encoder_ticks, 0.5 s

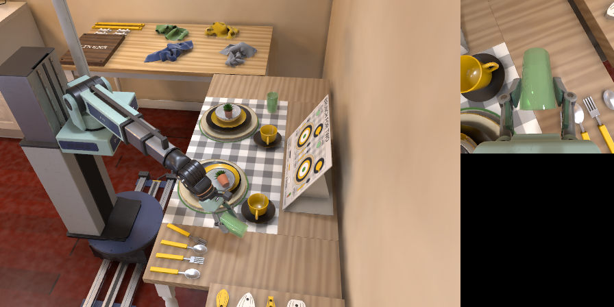R joints 36 87 87 87 10 -52 -17, 691 -419 93, 55 -22 -81, -38 -92 -1, 54. Torso joints 599. Camera 855 -1214 1181, -13 72 -68, 99 14 -4
2452,3039,87,87,2162,1458,1860,54,599

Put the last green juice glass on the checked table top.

2348,3126,110,110,2019,1154,2164,45,599
